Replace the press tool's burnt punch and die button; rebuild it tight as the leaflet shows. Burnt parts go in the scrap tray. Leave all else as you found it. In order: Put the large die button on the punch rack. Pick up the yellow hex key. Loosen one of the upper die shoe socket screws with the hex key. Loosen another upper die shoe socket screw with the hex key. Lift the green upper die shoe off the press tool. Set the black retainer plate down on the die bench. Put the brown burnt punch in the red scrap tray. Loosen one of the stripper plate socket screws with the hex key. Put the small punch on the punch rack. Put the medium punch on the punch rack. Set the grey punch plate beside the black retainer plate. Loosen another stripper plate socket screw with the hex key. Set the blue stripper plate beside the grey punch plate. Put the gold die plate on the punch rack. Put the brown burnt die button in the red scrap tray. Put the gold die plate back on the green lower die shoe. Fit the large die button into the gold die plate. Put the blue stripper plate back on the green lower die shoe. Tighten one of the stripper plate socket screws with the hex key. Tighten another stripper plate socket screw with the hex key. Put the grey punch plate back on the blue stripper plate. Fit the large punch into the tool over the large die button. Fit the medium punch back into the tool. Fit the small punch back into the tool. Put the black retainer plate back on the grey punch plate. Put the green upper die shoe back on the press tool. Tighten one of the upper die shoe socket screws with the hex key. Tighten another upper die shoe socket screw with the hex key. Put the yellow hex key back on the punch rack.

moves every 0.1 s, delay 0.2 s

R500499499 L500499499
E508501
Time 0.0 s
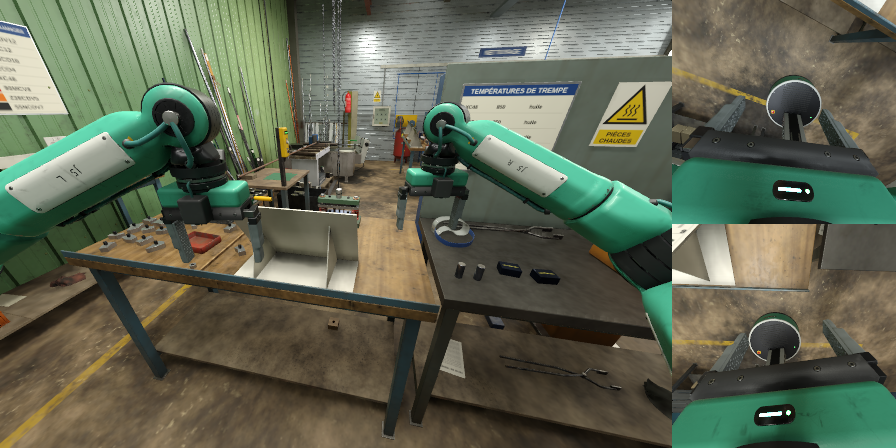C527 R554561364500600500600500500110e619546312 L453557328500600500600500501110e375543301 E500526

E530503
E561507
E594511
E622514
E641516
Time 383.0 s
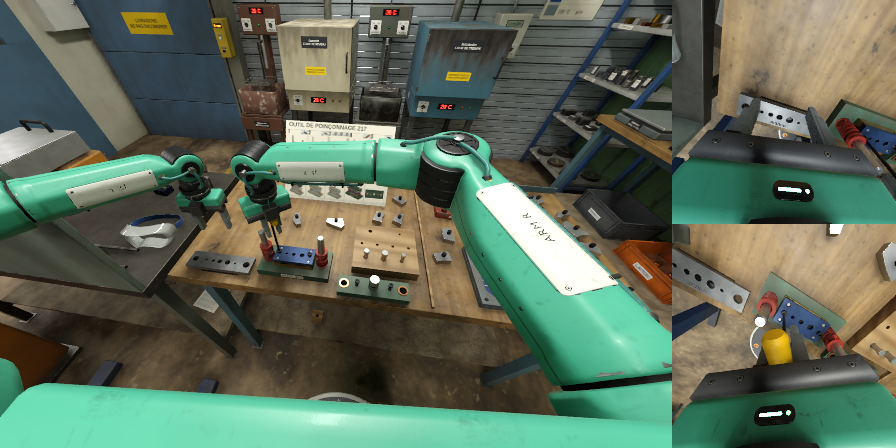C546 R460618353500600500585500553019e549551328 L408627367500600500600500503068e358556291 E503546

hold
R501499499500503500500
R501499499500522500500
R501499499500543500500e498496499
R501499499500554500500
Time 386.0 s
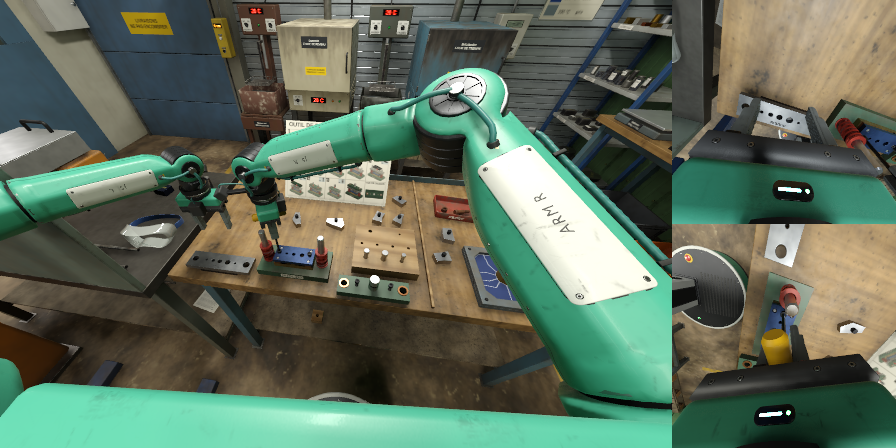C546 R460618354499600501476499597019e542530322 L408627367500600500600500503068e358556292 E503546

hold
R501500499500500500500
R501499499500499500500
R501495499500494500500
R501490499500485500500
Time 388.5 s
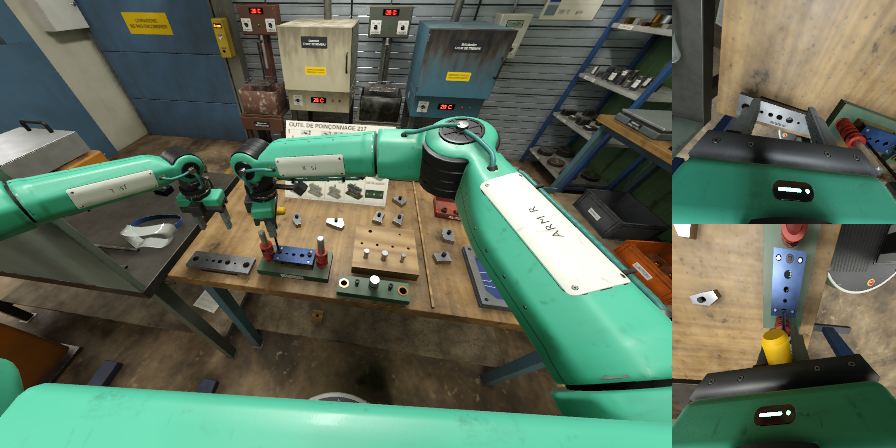C546 R460616353499600501523501403019e549546327 L408628367500600499600500503068e358556291 E503546

R501499499500446500500
R502499499500445500500
R501499499501445500500
R501499499501446501500
R501499498500446500500
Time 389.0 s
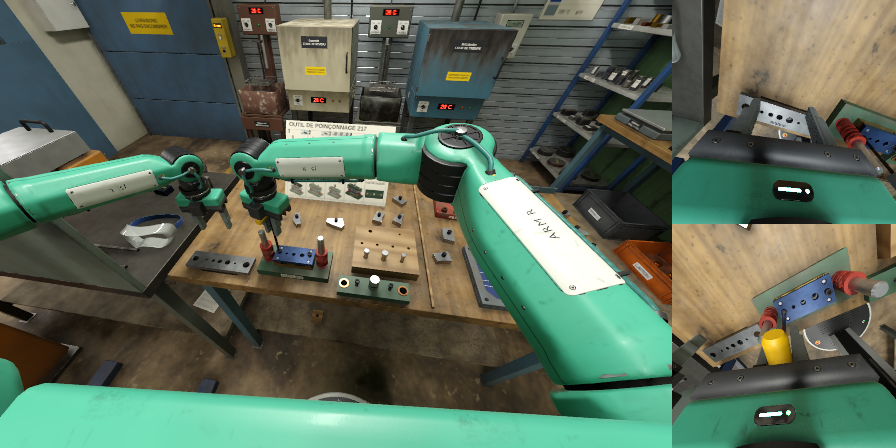C546 R460616353500600500595500468019e549548327 L408627367500600500600500503068e358556291 E503546

R501499498500449500500
R501499499501468500500
R501499499501488500500
hold
hold
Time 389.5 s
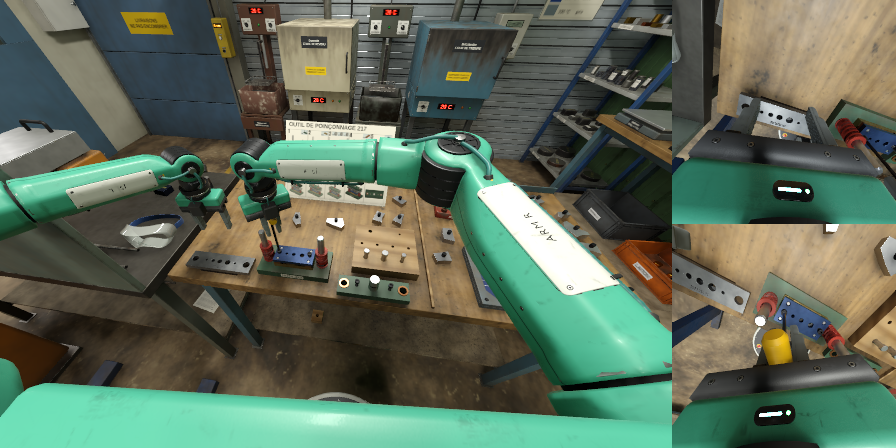C546 R460616353500600501586500552019e549551328 L408627367500600499600500503068e358556291 E503546

R501503499
R501507499
R501506498
hold
hold
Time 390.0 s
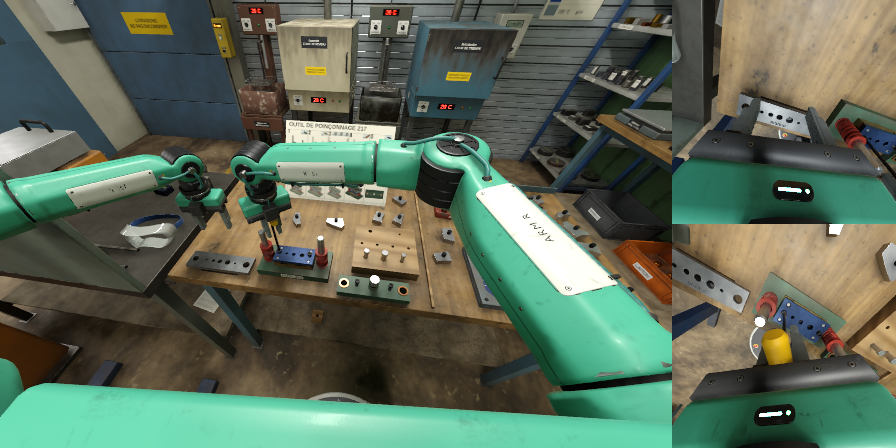C546 R460618353500600501585500553019e549552328 L408627367500600500600500503068e358556291 E503546

R501499499
R501499499499503500500
R501499499499522500500
R501499499500543500500
R501499499500554500500e498495499
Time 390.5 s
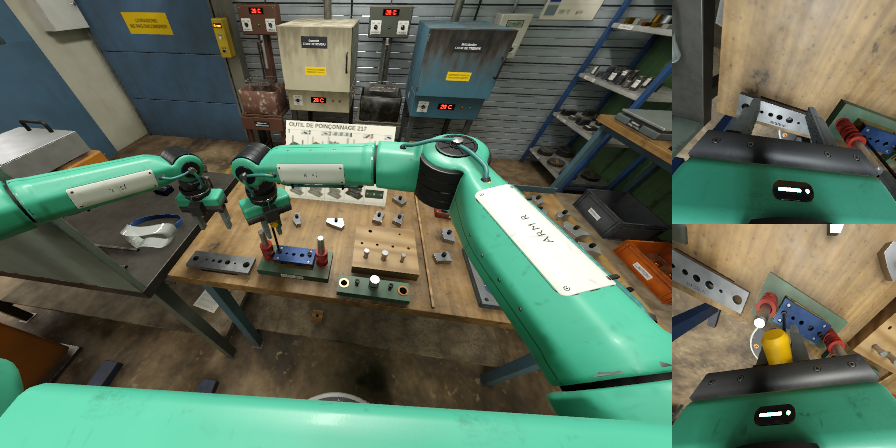C546 R460618353500600501585500552019e549552328 L408627367500600500600500503068e358556291 E503546

R501499499500556500500
R501499499500555500500
R501499499500555500500
R501499499500555500500
R501499499500555500500
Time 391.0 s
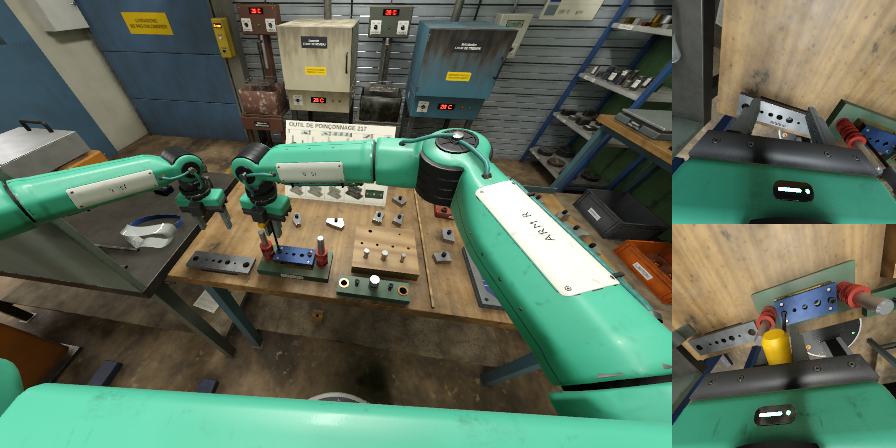C546 R460618353500600501593500463019e549549327 L408627367500600500600500503068e358556291 E503546

R501499499500555500500
R501499499500556501500
R501499499500556501500e497493499
R501499499499555500500
R501499499499555500500
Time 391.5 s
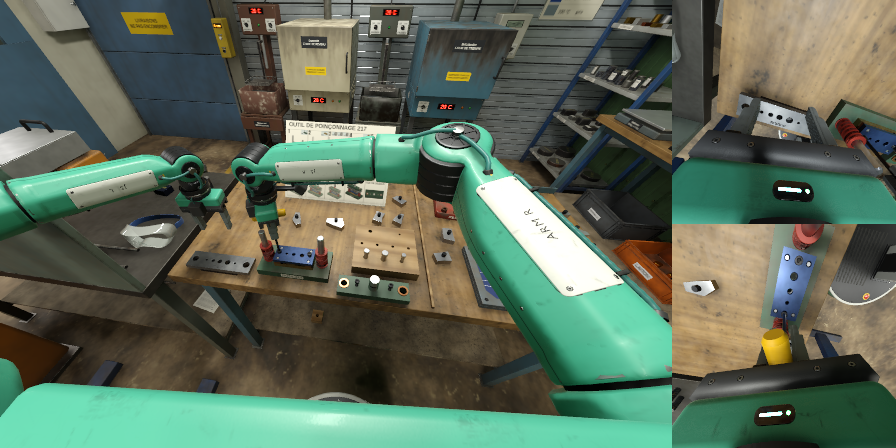C546 R460619354500600501517501401019e548547327 L408627367500600499600500503068e358556291 E503546

R501499499500556500500
R501499499500556500500
R500499499500555500500
R500500499500555500500
R500500499500555500500
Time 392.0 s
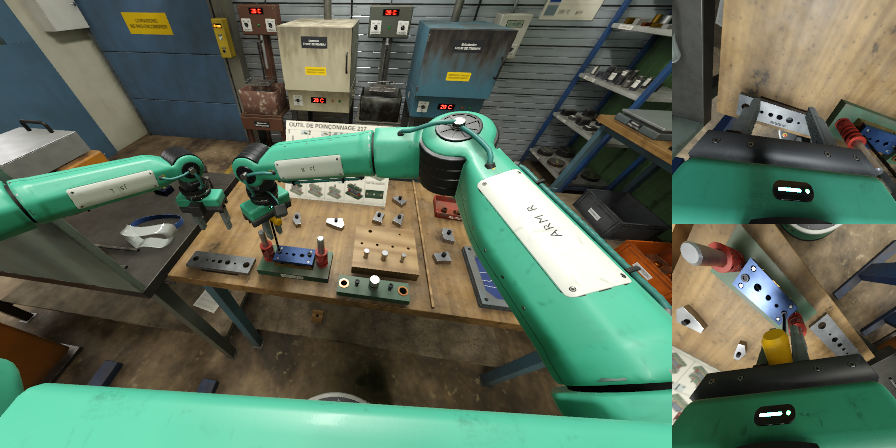C546 R460619354500600500424500434019e547543326 L408628367500600499600500503068e358556291 E503546

R501500499500556500500
R501500499500556500500e492490497
R501500499500556500500
R501500499500555499500
R501500499500555499500
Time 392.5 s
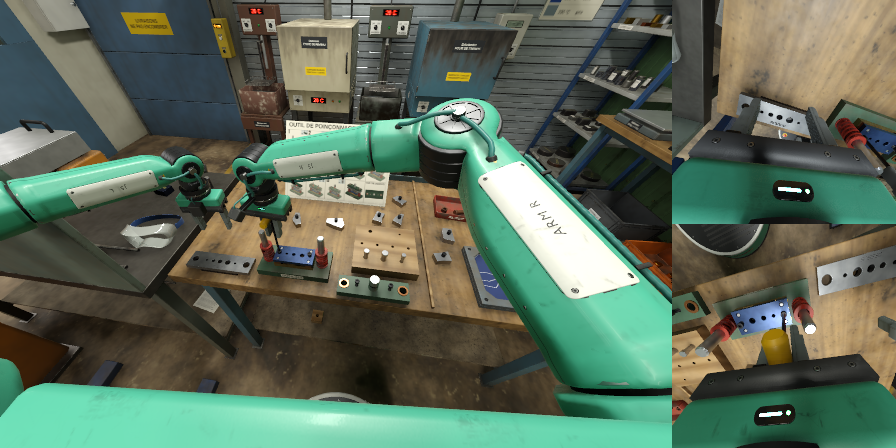C546 R460619354499600500405499531019e546538325 L408628367500600499600500503068e358556292 E503546

R501500499500556500500
R501500499500556500500
R501500498499551500500
R501500498499532500500
R501500499500512500500
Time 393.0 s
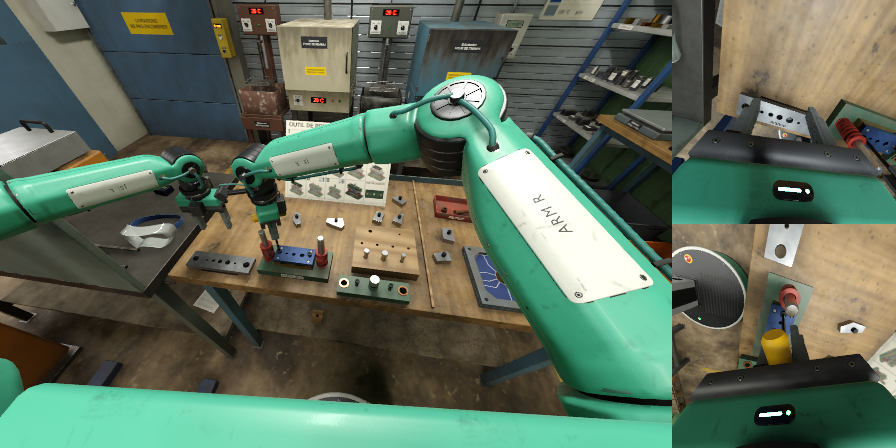C546 R460618354499600501477499597019e543532323 L408627367500600500600500503068e358556292 E503546

R501500499
hold
R501499499500499500500
R501494499500494500500
R501490499500485500500
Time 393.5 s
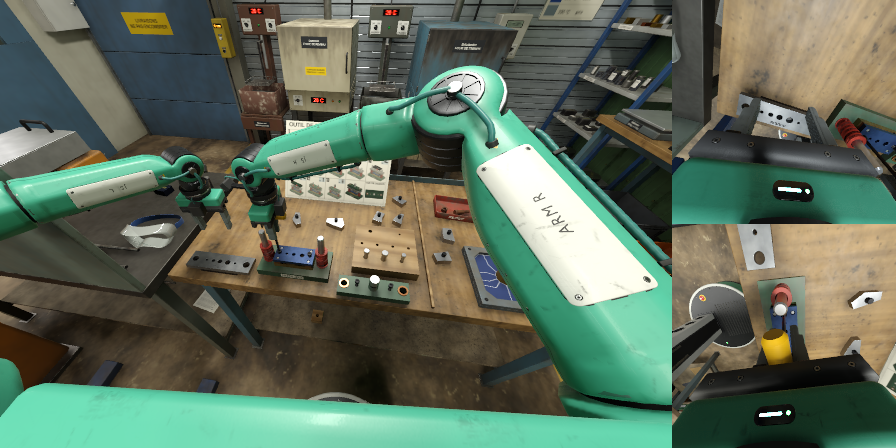C546 R460618354500600501506499600019e542530322 L408627367500600500600500503068e358556292 E503546

R501490498500469501500
R501495498500455501500
R501499499501448500500
R501499499501446500500
R500499498501446500500
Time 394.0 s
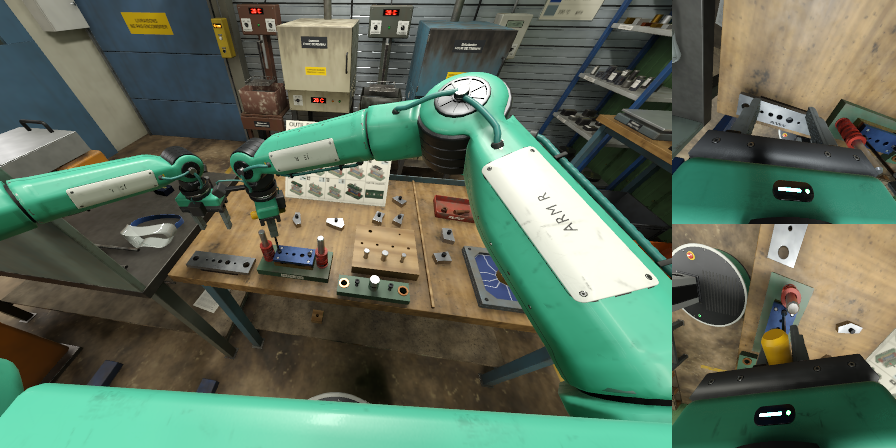C546 R460616354499600500456500590019e544531323 L408627367500600500600500503068e358556291 E503546

R501499498501446500500
R501499498501445501500
R502499499500446501500
R502499499500446500500
R501499499501446500500
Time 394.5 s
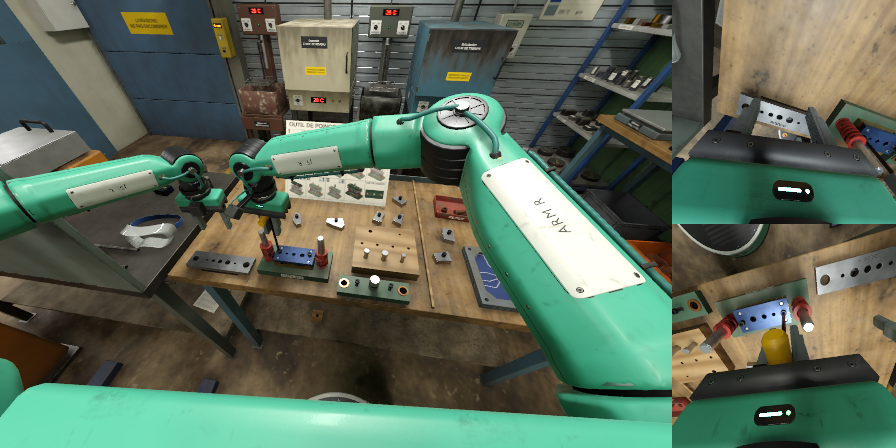C546 R460616353500600501401499510019e546537325 L409627367500600500600500503068e358556291 E503546

R500499498501446501500
R500498498500446501500
R502499499501446500500e499507501
R502499500501445500500
R501499499500445500500
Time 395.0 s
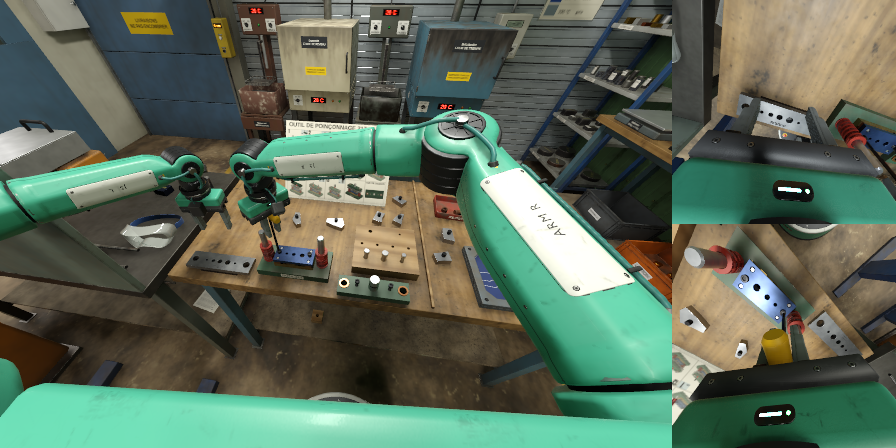C546 R460616353500600500438500422019e548543326 L408627367500600500600500503068e358556291 E503546

R501499499500446500500
R501499499501446501500
R501499499501445501500
R501499499500446500500
R501499498500446500500
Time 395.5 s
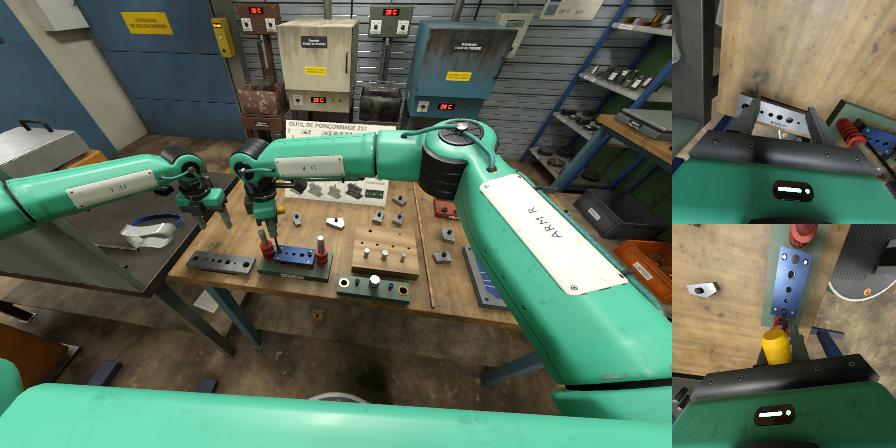C546 R460616353499600501533501406019e549546327 L409627367500600499600500503068e358556291 E503546

R501499498501446500500
R501499499501446500500
R501499499500446500500e497504500
R501499499500446500500
R501499499501445501500
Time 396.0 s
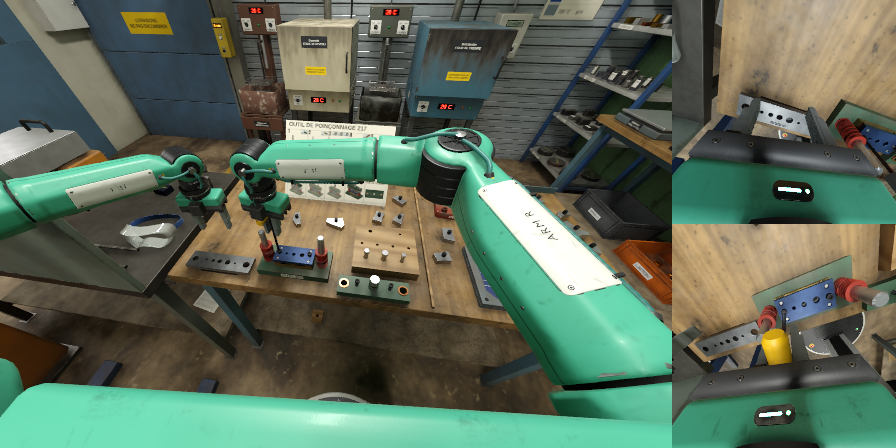C546 R460616353500600501597500477019e549549327 L408627367500600499600500503068e358556291 E503546

R501499498501449501500
R501498498500468500500
R501499499
R501499499500498500500
hold
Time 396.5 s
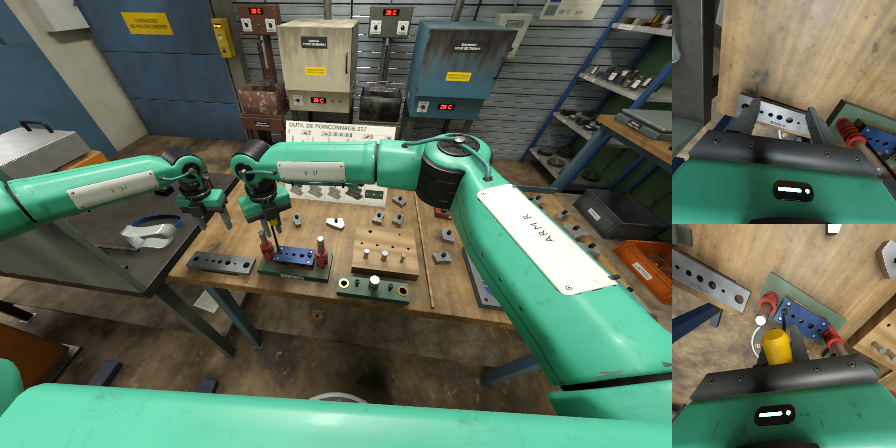C546 R460617353500600500585500553019e549552328 L408628367500600499600500503068e358556291 E503546

hold
R501503499
R501507499
R501506499
hold
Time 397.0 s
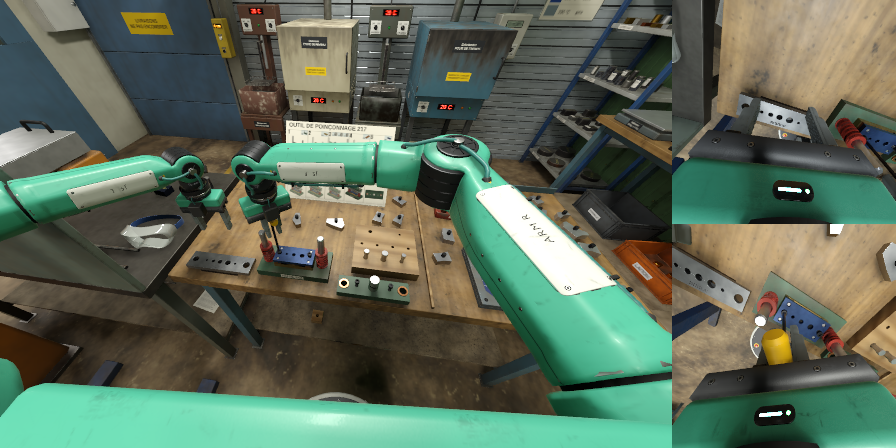C546 R460618353500600500584500553019e549552328 L408628367500600500600500503068e358556291 E503546

hold
R501499499500523500500
R502499499500545500500
R501499499500555500500
R501499499500555500500
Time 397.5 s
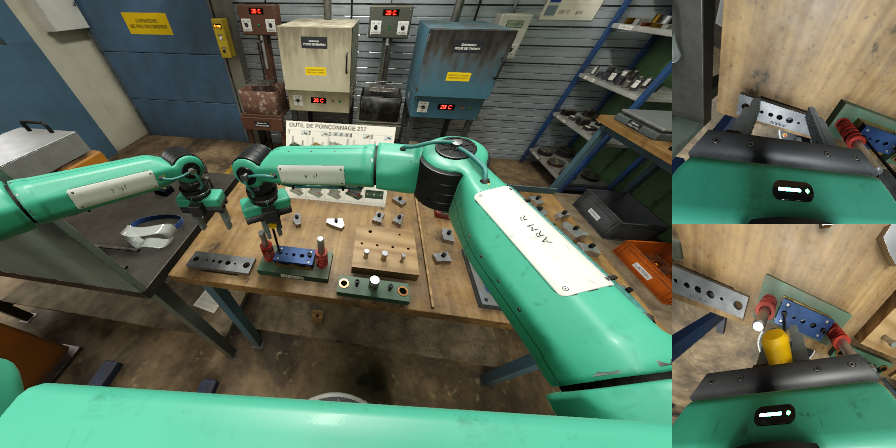C546 R460619353500600500594500533019e549553328 L408628367500600500600500503068e358556291 E503546

R501499499500555500500
R501499499500555500500e496494499
R501499500500555500500
R501499500500555500500
R501499499500556500500
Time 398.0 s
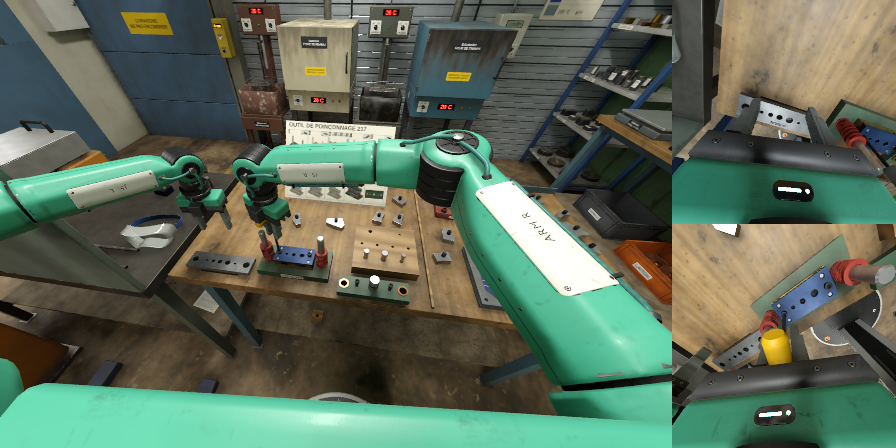C546 R460619353500600501578501437019e549550327 L408628367500600499600500503068e358556291 E503546

R501499499500556500500
R501499499500556500500
R501499499500555500500
R501499499500555500500
R501499499500556500500
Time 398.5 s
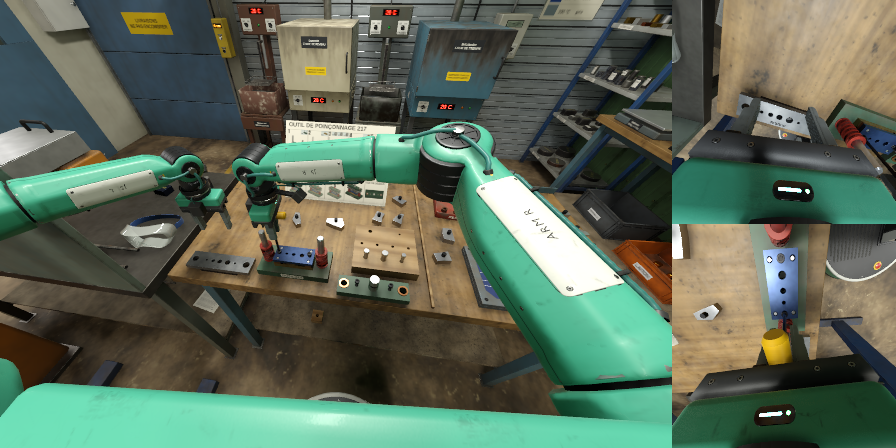C546 R460619354500600501486501401019e548547327 L408627367500600500600500503068e358556291 E503546

R501499499500556500500
R500499499500556500500e495493498
R500499499500555500500
R500500499500555500500
R501500499501555501500
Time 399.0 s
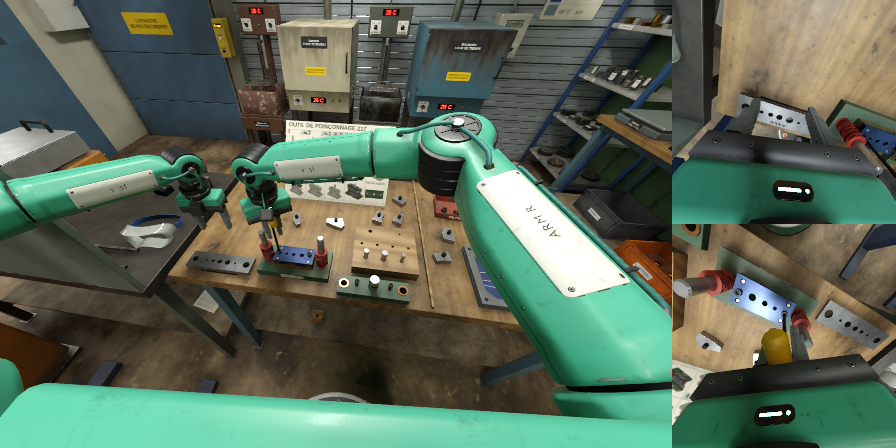C546 R460619354500600500408500461019e547544326 L408627367500600500600500503068e358556291 E503546

R501500499501556500500
R501500499500556500500
R501500500500556500500e492491497
R501500499500555500500
R501500499500555500500
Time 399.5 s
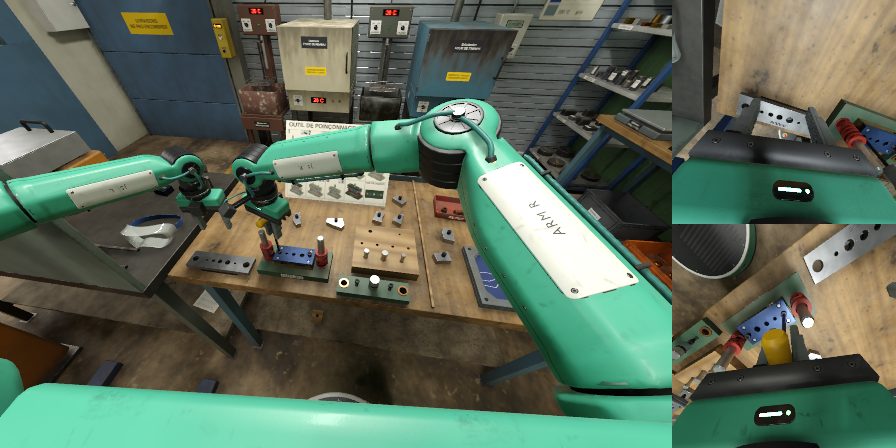C546 R460619354499600501419499558019e546539325 L408628367500600500600500503068e358556292 E503546

R501500499500555500500
R501500499499552500500
R501500498499533500500
hold
hold
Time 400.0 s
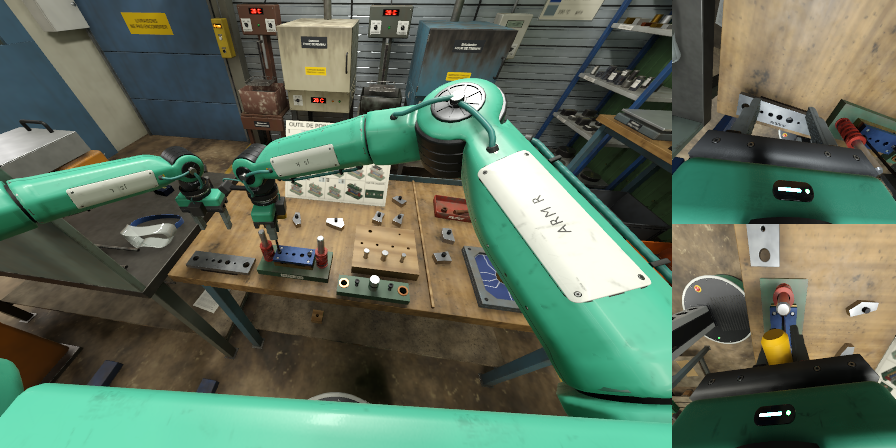C546 R460619354499600501502499600019e543533324 L408627367500600499600500503068e358556292 E503546

hold
R501494499500494500500
R501490499500485500500
R501490499500469500500
R501495498501455500500
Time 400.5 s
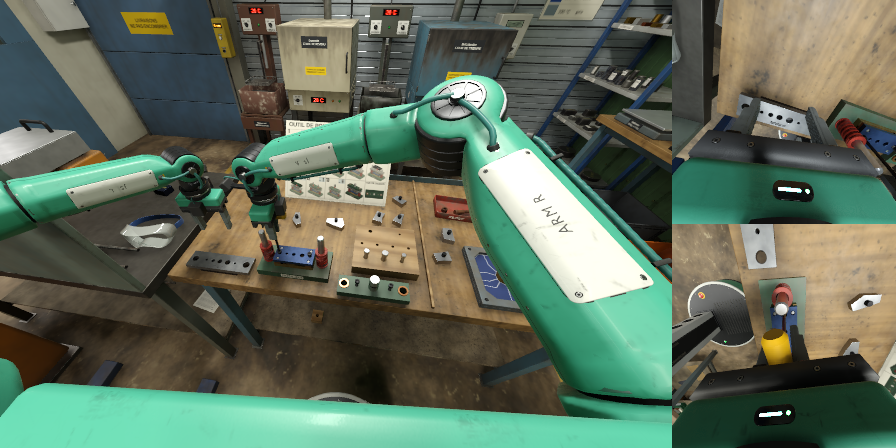C546 R460618354500600501500499600019e543532323 L409627367500600499600500503068e358556291 E503546

R501498498501447501500
R501499499501446500500
R501499499501446500500
R501499498500446500500
R501499498500446500500
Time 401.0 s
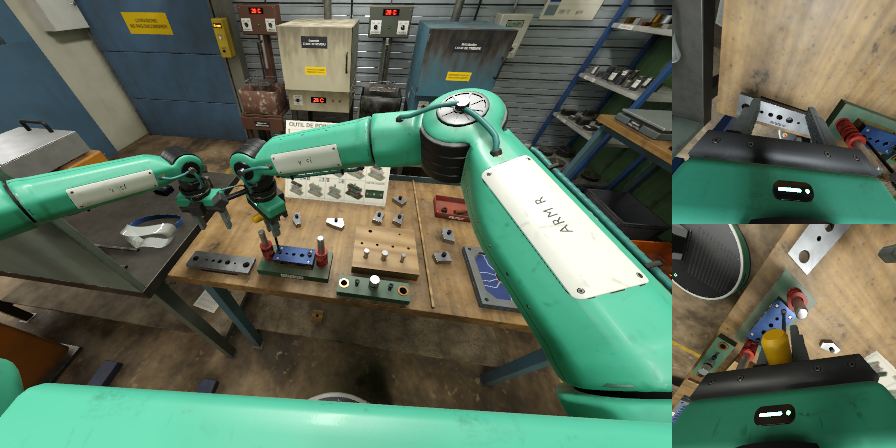C546 R460616353500600501424499565019e546536325 L408627367500600500600500503068e358556291 E503546

R501499499501446501500
R501499499501446501500
R501499499501445501500
R501499499500445500500
R502499499501446500500e499507501
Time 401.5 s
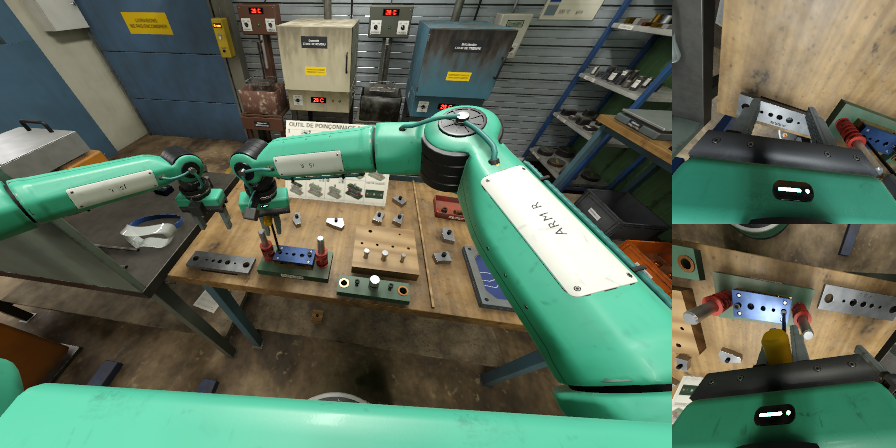C546 R460616353499600501404500471019e547541326 L408627367500600500600500503068e358556291 E503546

R501499499501446501500
R501499499501446500500
R501499499500446500500
R501499498500445500500
R501499499501445501500
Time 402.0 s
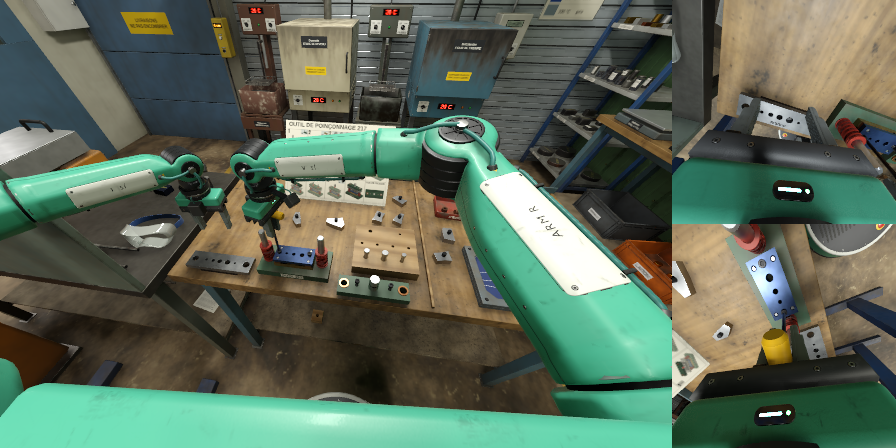C546 R460616353500600501473501404019e548545327 L408627367500600500600500503068e358556291 E503546

R501499499501446501500
R502499499500446500500
R502499499500446500500
R501499498501446500500e498503500
R500499498501445500500
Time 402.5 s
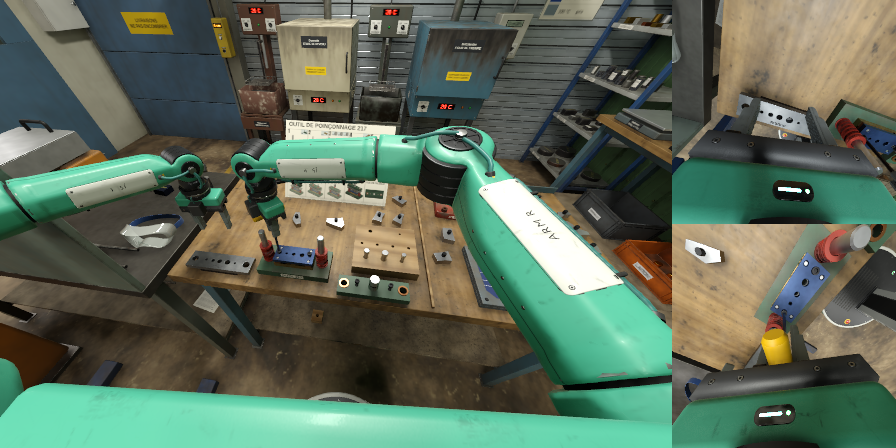C546 R460616353500600500567501426019e549549327 L408627367500600500600500503068e358556291 E503546

R500498499501446500500
R501499499500446500500
R502499499500445500500
R501499499501449500500
R501499499501468500500
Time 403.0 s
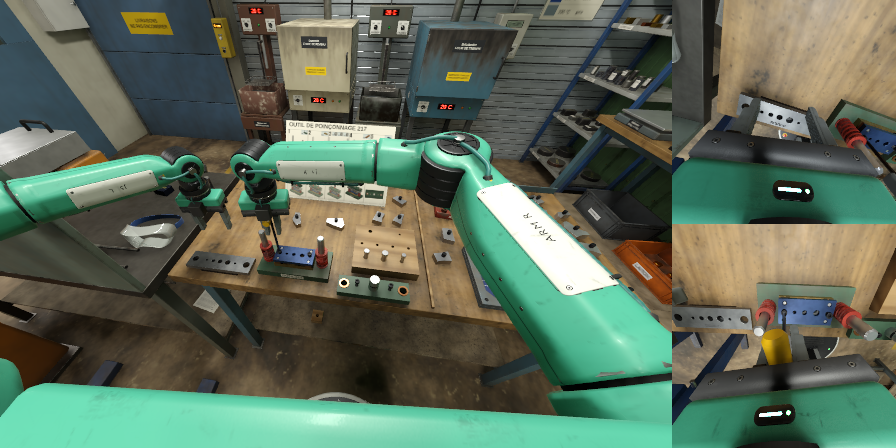C546 R460617353500600500599500517019e549551328 L408628367500600499600500503068e358556291 E503546

R501499498500488500500
hold
hold
R501503499
R501507499
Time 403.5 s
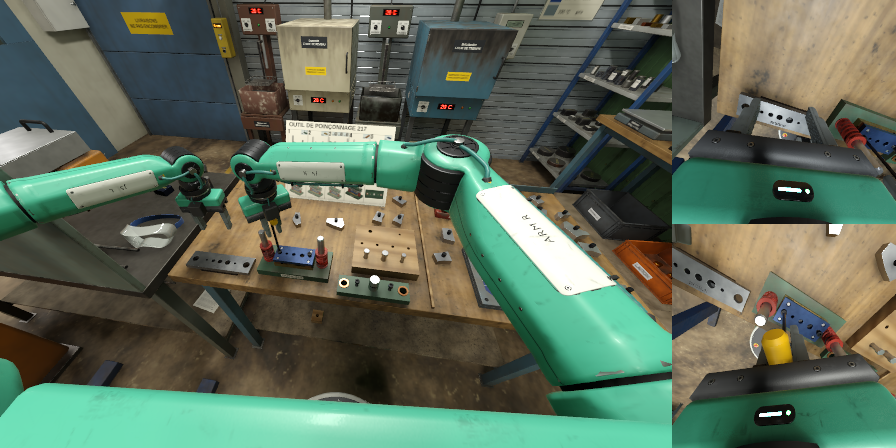C546 R460617353500600501585500553019e549552328 L408628367500600499600500503068e358556291 E503546

R500506498
hold
hold
R501499499
R501499499500503501500
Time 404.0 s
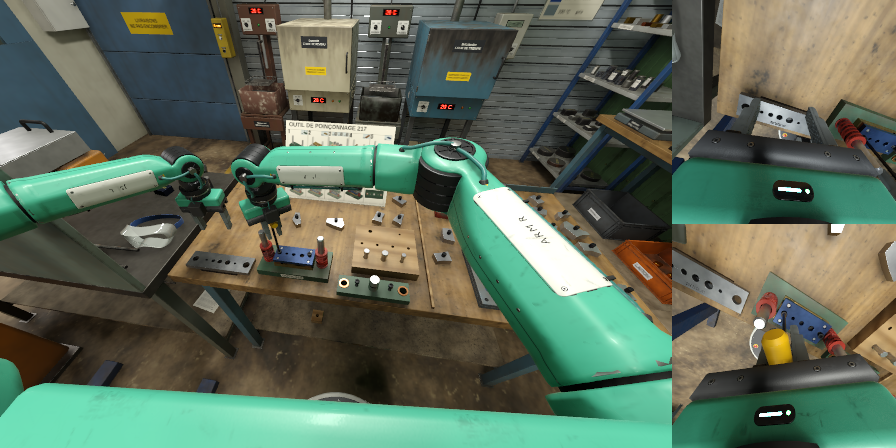C546 R460619353500600501585499553019e549553328 L408628367500600499600500503068e358556291 E503546

R501499499500520501500
R501499499500538500500
R501499499500547500500
R501499499500550500500
R502499500500550500500
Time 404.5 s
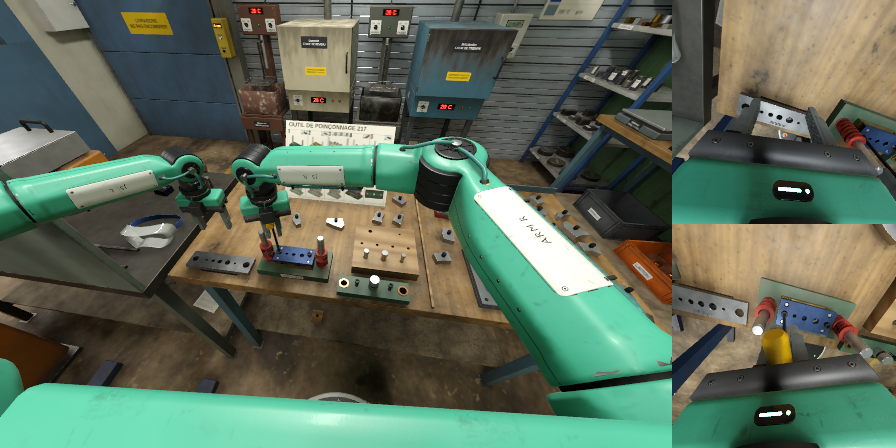C546 R460619353500600501598500519019e549553328 L408628367500600499600500503068e358556291 E503546

R502499500499549500500e498495499
R502499500499549500500
R501499499500549500500
R501499499500549500500
R501499499500550500500
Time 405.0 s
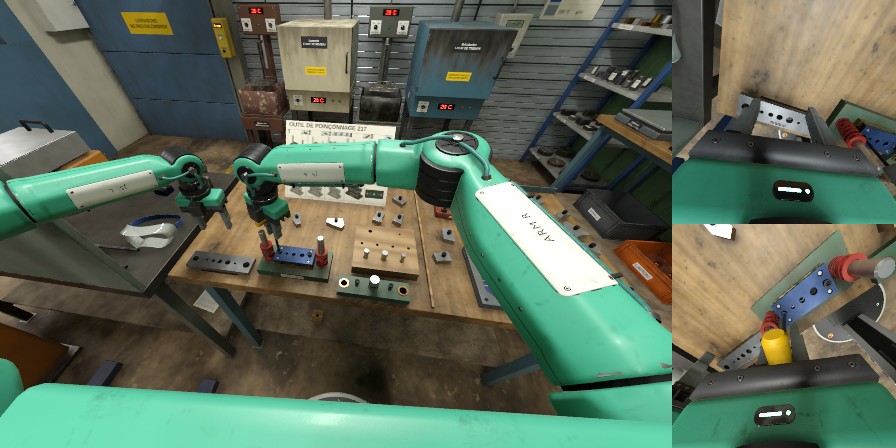C546 R460619354500600500575500433019e549551328 L408627367500600499600500503068e358556291 E503546

R501499499500550500500
R501499499500549500500
R501499499500549500500
R501499499500549500500
R500499499500550500500
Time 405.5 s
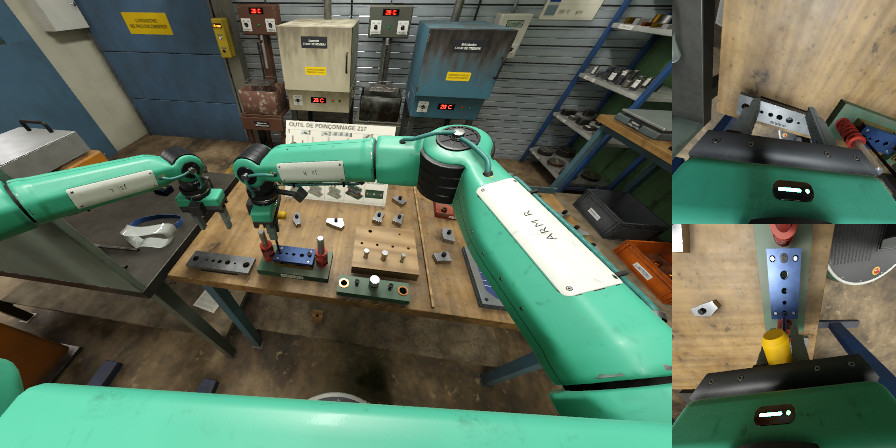C546 R460619354499600501493500400019e549548327 L408627367500600500600500503068e358556291 E503546

R500499499500546500500
R500499499500530500500
hold
hold
hold
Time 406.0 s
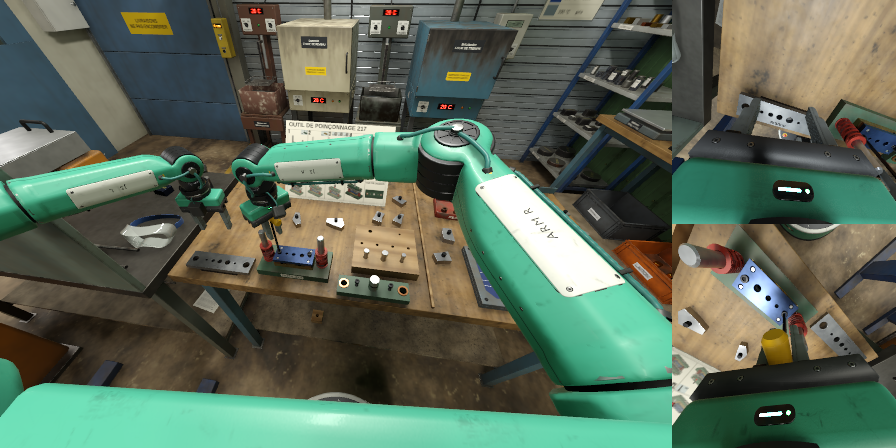C546 R460619354501600501429501429019e547546327 L408627367500600500600500503068e358556291 E503546

R501499499500517501500
R501500499500534501500
R501500499500542501500
R501500500500540501500
R501500500500526500500
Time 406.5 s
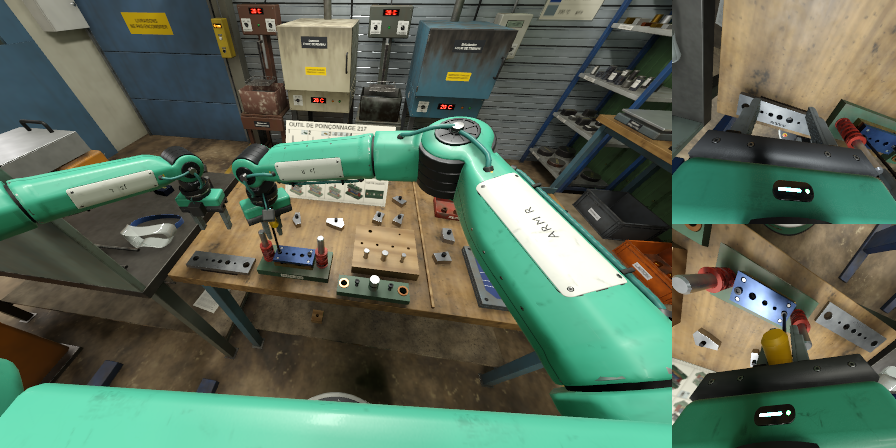C546 R460619354500600500411500454019e548545327 L408627367500600500600500503068e358556292 E503546

hold
hold
hold
R501500500500517500500
R501500500500532500500
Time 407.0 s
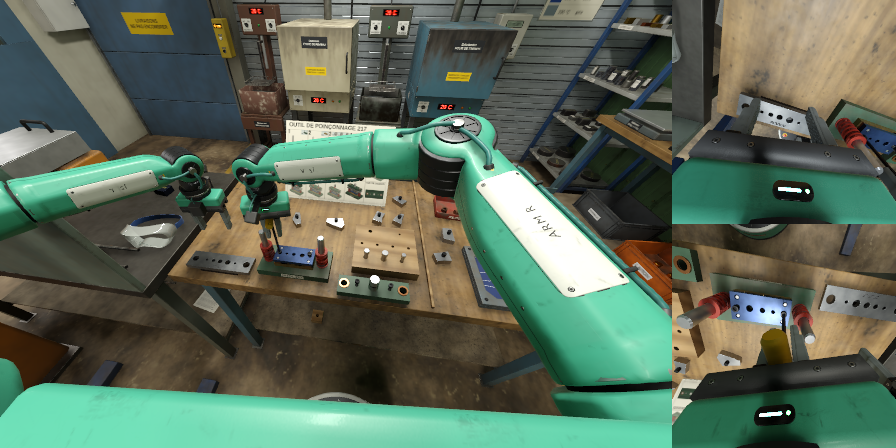C546 R460619354500600501402500482019e547544327 L408627367500600500600500503068e358556292 E503546

R502500500500538500500
R502500500500536500500
R502500500500524500500
hold
hold
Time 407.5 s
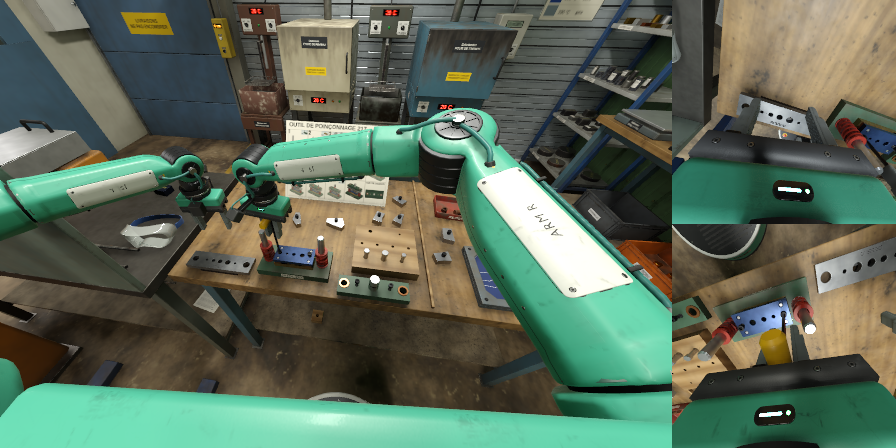C546 R460619354500600501405499530019e547542326 L409627367500600500600500503068e358556292 E503546

hold
R502499500500494500500
R502497500500485500500
R501497500500487500500
hold
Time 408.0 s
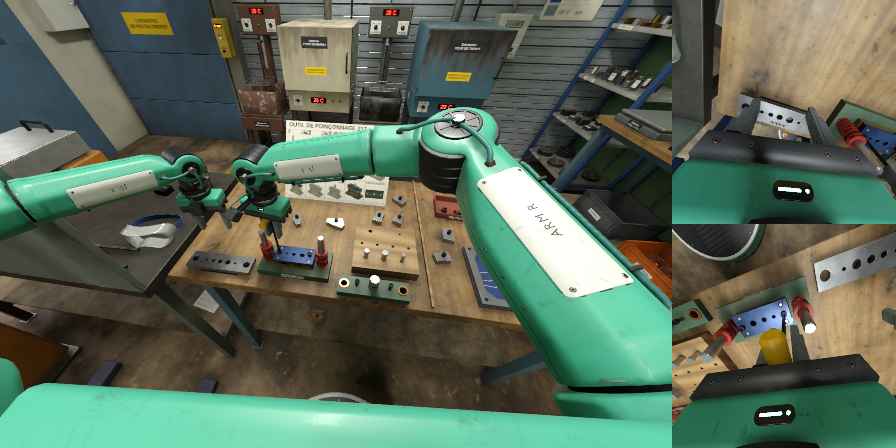C546 R460619354500600501403500526019e547542326 L409627367500600500600500503068e358556292 E503546

R501498499
hold
R501497499
R501491499
R502484499501496501500
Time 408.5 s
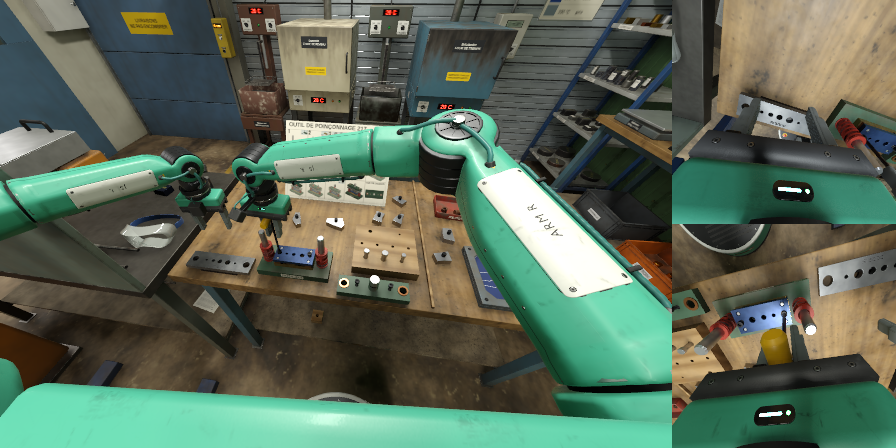C546 R460619354500600500402500518019e547543326 L409627367500600500600500503068e358556291 E503546

R505479498500480501500
R509478497500463500500e507493500
R512483497500454500500
R512490497501451500500
R512496497501450500500
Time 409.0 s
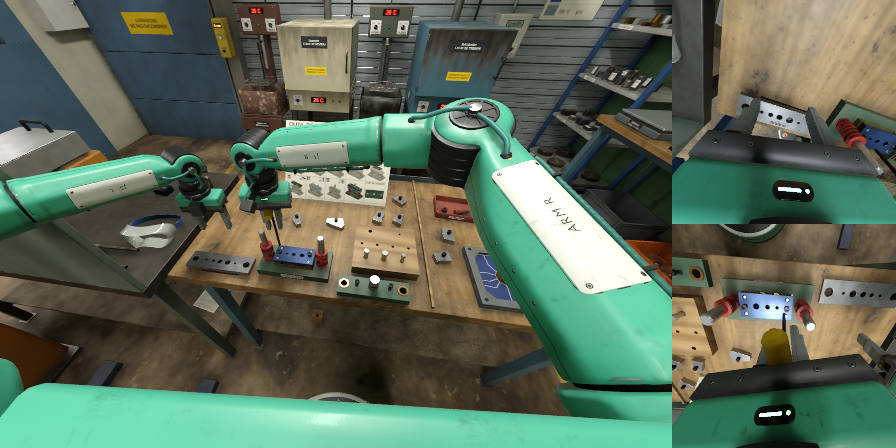C546 R462610353499600501402500481019e550539326 L409627367500600499600500503068e358556291 E503546

R511497497500449500500
R511497497500450500500
R511497497500450500500
R512497497500450500500
R512496497500449500500
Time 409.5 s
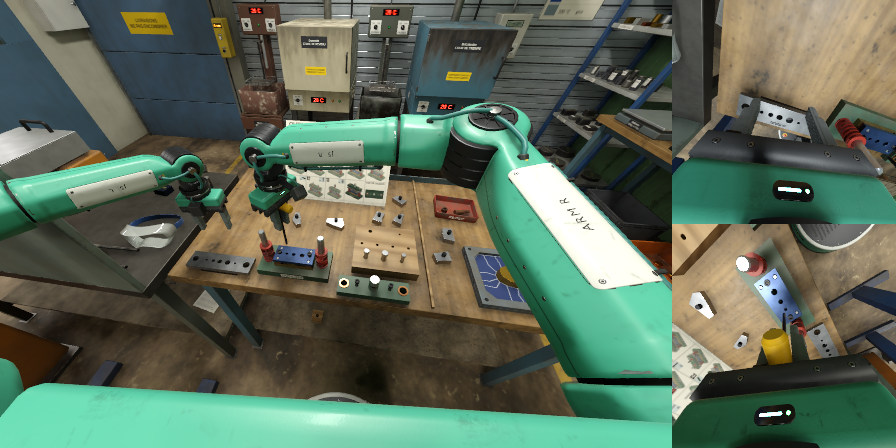C546 R468608352500600501456500410019e557541327 L408627367500600499600500503068e358556291 E503546

R512496497501449501500
R512497497501449501500e510503501
R511497497500450500500
R511497497500450500500
R511497497500450500500
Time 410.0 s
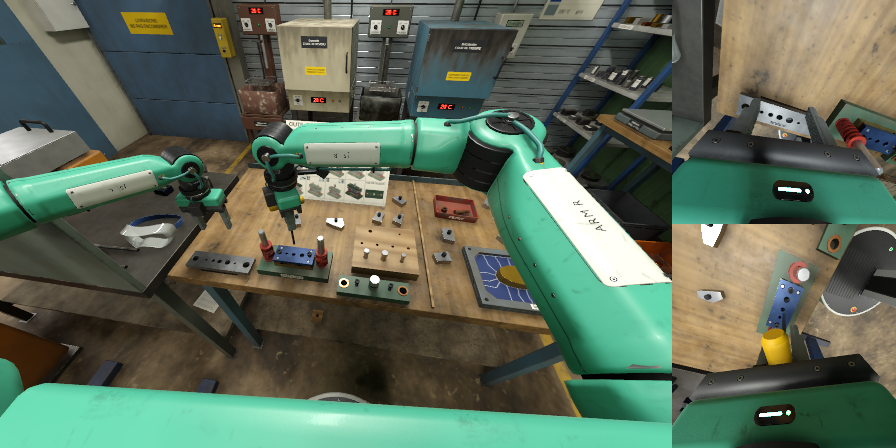C546 R474607351499600501547501412019e563543328 L408627367500600499600500503068e358556291 E503546

R512497497501449500500
R512497497501449500500
R512497497500449500500
R511499497500449500500e509504500
R511504497501452500500e509505500
